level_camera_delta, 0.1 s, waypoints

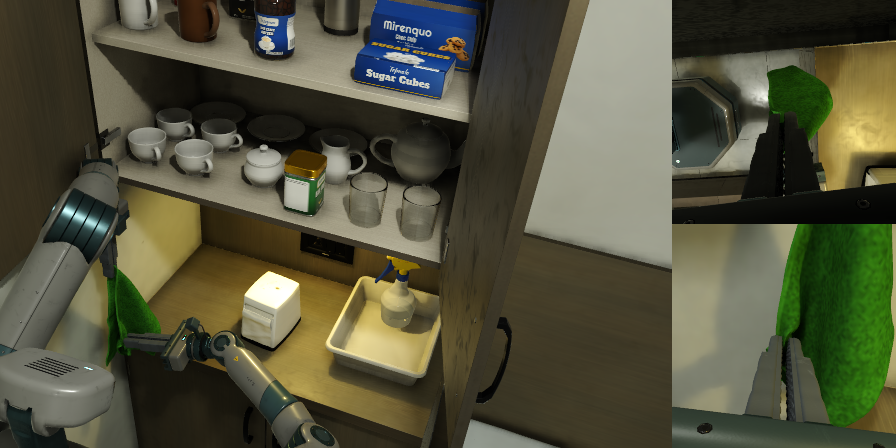R -421 1212 1188, -95 19 24, 24 0 97, 6. L -456 1015 1216, -3 100 0, 28 1 96, 3. Camera 1313, 4 57 82, 100 -7 0

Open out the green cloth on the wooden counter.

R500500500499500499499 L500500500500500500501
